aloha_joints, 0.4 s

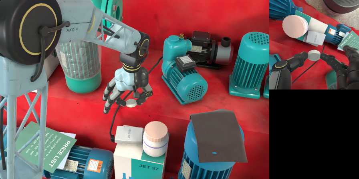R joints 16 13 1 116 5 46 -129, 612 -132 152, 11 4 -99, -34 94 0, 35, tips 0 -30 176, 30 95 176, 0 28 178, -30 95 176. Torso joints 248. Camera -143 -318 906, 73 17 -67, 23 -97 0
[0.280, 0.231, 0.013, 2.020, 0.092, 0.801, -2.251, 0.23, 0.000, -0.030, 0.176, 0.030, 0.095, 0.176, 0.000, 0.028, 0.178, -0.030, 0.095, 0.176, 0.248]

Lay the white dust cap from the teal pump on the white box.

[0.280, 0.306, 0.023, 2.066, 0.074, 0.722, -2.527, 0.13, 0.000, -0.019, 0.173, 0.030, 0.095, 0.176, 0.000, 0.009, 0.172, -0.030, 0.095, 0.176, 0.248]
